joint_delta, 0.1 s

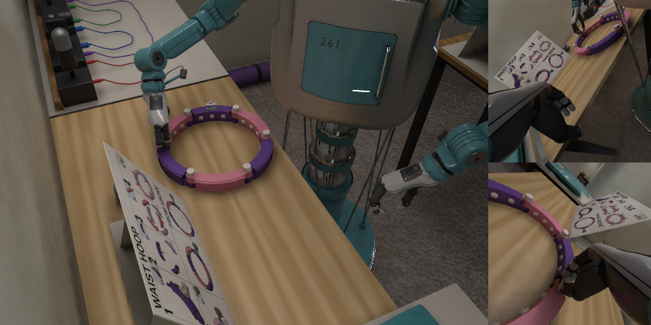R joints -35 30 35 111 70 -62 -50, 255 -449 57, -1 -2 -100, 90 45 -2, 13, tips 16 34 124, 22 59 125, 4 63 125. L joints 67 64 -96 123 65 -34 -7, 350 174 118, 0 0 -100, -37 93 0, 32, tips 15 -23 124, 22 -70 126, 4 -71 126. Torso joints 355. Base. Camera 1074 71 897, -67 -23 -70, -33 94 0

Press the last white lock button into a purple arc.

R501500498497500502498488t500506499i499496499m500495498 L500500500500500500500501t500501500m500501500 B500500500
